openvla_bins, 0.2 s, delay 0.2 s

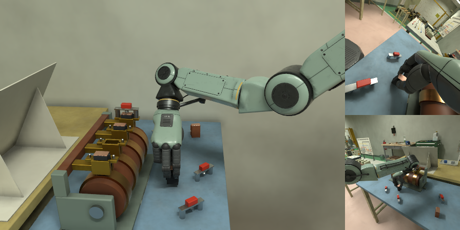R 1 151 868, 1 92 38, -11 38 -92, 15, tips 20 39 148, 31 73 150, 8 73 150, -13 51 67. Base. Camera 1332, -1 -92 -38

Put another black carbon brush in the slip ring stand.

128 123 125 128 145 135 0 128 128 128 128 128 128 128 128 128 128 128 128 128 128 128
